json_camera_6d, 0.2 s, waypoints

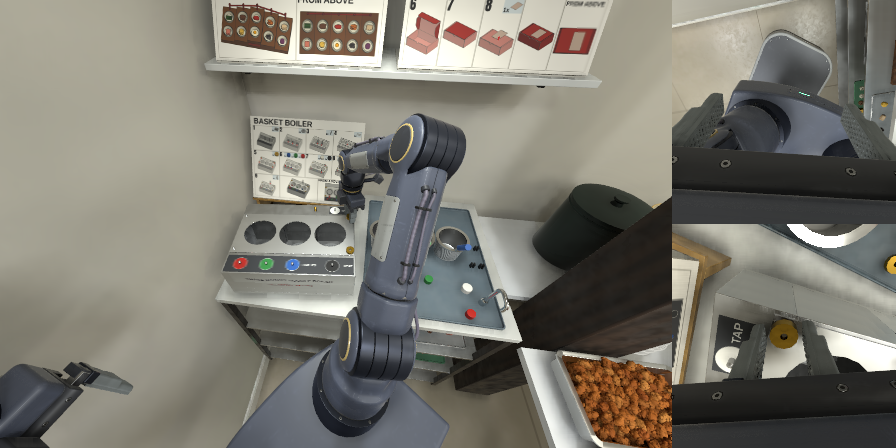R 49 -29 840, 0 67 75, 35 70 -62, 33. L -312 258 284, 0 67 75, 40 -69 61, 110. Base. Head -47 48. Camera 765, 0 -67 -75
{"right": {"position": [0.049, -0.029, 0.840], "rotation": [0.938, -0.256, 0.233, 0.346, 0.702, -0.623], "gripper": 0.033}, "left": {"position": [-0.312, 0.258, 0.284], "rotation": [-0.919, -0.296, 0.262, 0.395, -0.685, 0.612], "gripper": 0.110}, "base": [0.000, 0.000, 0.000], "head": [-0.819, 0.839]}

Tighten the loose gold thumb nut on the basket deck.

{"right": {"position": [0.048, -0.029, 0.840], "rotation": [0.938, -0.256, 0.234, 0.347, 0.700, -0.624], "gripper": 0.000}, "left": {"position": [-0.312, 0.258, 0.284], "rotation": [-0.919, -0.296, 0.262, 0.395, -0.686, 0.611], "gripper": 0.110}, "base": [0.000, 0.000, 0.000], "head": [-0.819, 0.839]}
